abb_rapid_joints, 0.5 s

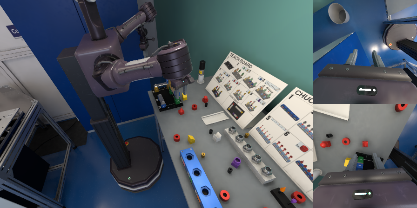R joints 113 38 -112 117 -75 12 56, 419 -139 150, 0 0 -100, -94 -35 0, 46. L joints 114 4 107 108 65 18 -48, 322 533 142, -1 0 -100, -43 -90 0, 46. Torso joints 793. Base. Camera 180 -795 707, 10 74 -66, 97 -22 -11
T_ROB_R: MoveAbsJ [112.6,38.2,-112.1,116.8,-75.2,11.9,56.0], vmax, fine, tool0;
T_ROB_R: g_MoveTo 46.0;
T_ROB_L: MoveAbsJ [114.4,3.5,106.5,108.0,65.1,18.1,-47.7], vmax, fine, tool0;
T_ROB_L: g_MoveTo 45.6;
Set_torso [792.5];
Set_base [0.0,0.0,0.0];

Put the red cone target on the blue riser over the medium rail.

T_ROB_R: MoveAbsJ [103.6,37.6,-118.3,113.7,-67.6,1.9,56.8], vmax, fine, tool0;
T_ROB_L: MoveAbsJ [114.5,3.5,106.4,108.1,65.2,18.2,-47.7], vmax, fine, tool0;
Set_torso [791.5];
Set_base [0.0,-0.1,0.0];
